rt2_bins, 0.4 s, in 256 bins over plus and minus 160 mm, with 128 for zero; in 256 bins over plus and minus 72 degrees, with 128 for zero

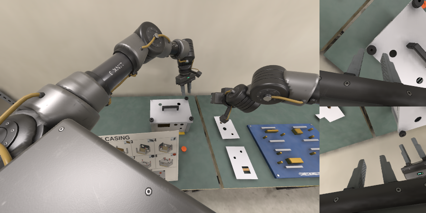R 607 -10 287, 60 29 -74, -43 91 0, 30. L 667 157 199, -14 -29 -95, -89 45 0, 36. Base. Camera 116 36 732, 54 31 -78, 49 -87 0

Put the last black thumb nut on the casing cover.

0 128 128 128 128 128 128 186 127 193 135 135 121 180 165 128 128 128
